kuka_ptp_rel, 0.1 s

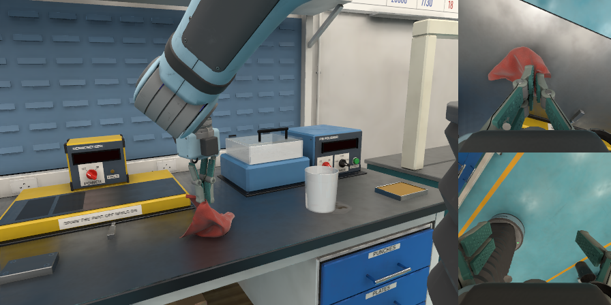R joints 68 21 46 9 -115 -16, 521 -387 269, 0 0 -100, 0 -100 0, 120. L joints 25 48 64 43 -94 -134, 379 526 111, 4 0 -100, -90 42 -4, 2. Torso joints 431. Camera -171 233 339, 90 37 -21, 37 -93 -4

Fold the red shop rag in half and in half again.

R: PTP_REL {A1 -0.03, A2 -0.03, A3 0.11, A4 -0.02, A5 -0.07, A6 0.04}
R: GRIP(120.0)
L: PTP_REL {A1 0.57, A2 0.37, A3 2.22, A4 -0.13, A5 -0.88, A6 4.63}
L: GRIP(0.0)
